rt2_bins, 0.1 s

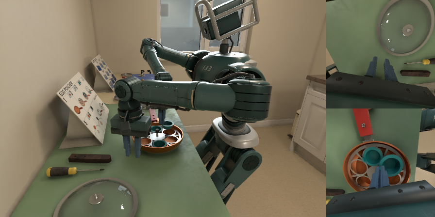R 308 4 89, 4 2 -100, -100 -7 -4, 2. L 441 329 147, 0 0 -100, 93 -36 0, 21. Base. Camera 420 859 514, -13 -91 -38, -99 14 0

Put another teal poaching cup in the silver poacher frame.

0 127 129 127 129 128 125 255 128 128 128 128 128 128 207 128 128 128
